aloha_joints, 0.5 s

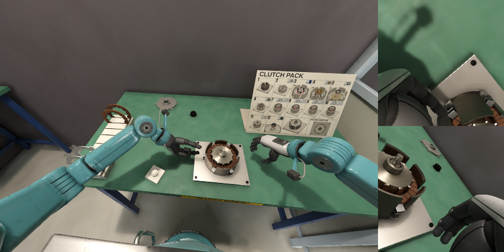R joints 22 61 -31 122 49 -52 15, 445 -246 67, 10 6 -99, 85 52 12, 40, tips 15 19 124, 23 74 125, 7 74 125. L joints 38 29 -44 101 76 -73 137, 433 5 83, 0 -99 -14, 7 -14 99, 11, tips 15 -29 125, 15 -66 126, 7 -43 72. Torso joints 341. Base. Camera 136 8 546, 67 7 -74, 10 -100 0
[0.660, 0.500, -0.777, 1.770, 1.325, -1.267, 2.395, 0.11, 0.015, -0.029, 0.125, 0.015, -0.066, 0.126, 0.007, -0.043, 0.072, 0.377, 1.056, -0.546, 2.130, 0.856, -0.908, 0.255, 0.42, 0.015, 0.019, 0.124, 0.023, 0.074, 0.125, 0.007, 0.074, 0.125, 0.341, 0.000, 0.000, 0.000]

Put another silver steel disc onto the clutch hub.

[0.620, 0.657, -0.700, 1.826, 1.454, -1.220, 2.132, 0.10, 0.015, -0.030, 0.125, 0.015, -0.065, 0.126, 0.007, -0.043, 0.073, 0.376, 1.057, -0.545, 2.131, 0.856, -0.908, 0.256, 0.42, 0.015, 0.019, 0.124, 0.023, 0.075, 0.125, 0.007, 0.075, 0.125, 0.341, 0.000, 0.000, 0.000]
